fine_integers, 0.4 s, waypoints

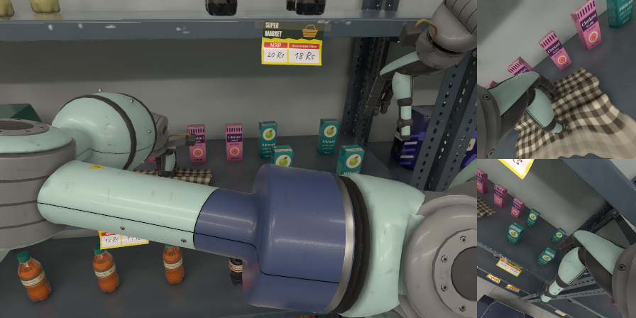R 376 72 1031, 0 0 -100, 100 0 0, 96, tips 15 -12 123, 21 106 124, 4 106 125, -13 107 122. L 528 502 830, 1 1 -100, -100 0 -1, 61, tips 14 -8 124, 21 -84 125, 4 -84 125, -12 -85 122. Camera -114 397 1231, 88 -9 -48, -10 -99 0
37592,7181,103081,22218,22203,24,9600,1493,-1193,12310,2112,10563,12425,394,10616,12531,-1256,10666,12164,52755,50194,83032,-22099,22116,31,6052,1432,-816,12406,2079,-8376,12534,410,-8360,12493,-1232,-8478,12151

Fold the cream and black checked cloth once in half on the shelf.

37685,7270,103074,22220,22201,12,9600,1493,-1193,12310,2112,10562,12425,393,10616,12531,-1256,10666,12164,51321,46724,82390,-22594,21655,45,6007,1532,-1016,12506,2176,-8507,12536,410,-8560,12593,-1238,-8477,12150
